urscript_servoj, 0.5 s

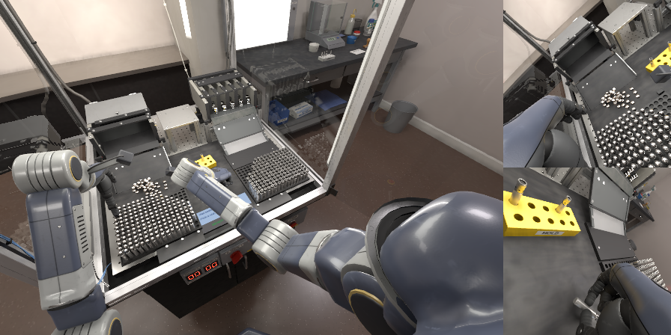R joints -7 40 -19 56 -26 -90 67, 594 -180 9, -13 -12 -98, 65 -76 1, 0, tips 17 35 106, 19 55 108, 7 43 67, -10 41 60, -22 41 55. L joints -8 42 -6 90 -4 -96 12, 582 114 190, 0 0 -100, -100 0 0, 96, tips 15 12 123, 21 -106 124, 4 -106 125, -13 -107 122, -28 -104 102. Torso joints 581. Camera 105 -39 658, 60 -33 -73, -48 -88 0
servoj([-0.1200, 0.7015, -0.3243, 0.9722, -0.4609, -1.5710, 1.1710]) # right
rq_move(255) # right
set_thumb([0.017, 0.035, 0.106]) # right
set_index([0.019, 0.055, 0.108]) # right
set_middle([0.007, 0.043, 0.067]) # right
set_ring([-0.010, 0.041, 0.060]) # right
set_little([-0.022, 0.041, 0.055]) # right
servoj([-0.1309, 0.7384, -0.1084, 1.5795, -0.0688, -1.6831, 0.2043]) # left
rq_move(0) # left
set_thumb([0.015, 0.012, 0.123]) # left
set_index([0.021, -0.106, 0.124]) # left
set_middle([0.004, -0.106, 0.125]) # left
set_ring([-0.013, -0.107, 0.122]) # left
set_little([-0.028, -0.104, 0.102]) # left
set_torso([0.581])

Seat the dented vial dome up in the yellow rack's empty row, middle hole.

servoj([-0.2008, 0.8442, -0.2493, 0.7048, -0.4732, -1.6661, 1.4717]) # right
set_thumb([0.018, 0.037, 0.105]) # right
set_index([0.019, 0.053, 0.107]) # right
set_middle([0.006, 0.043, 0.068]) # right
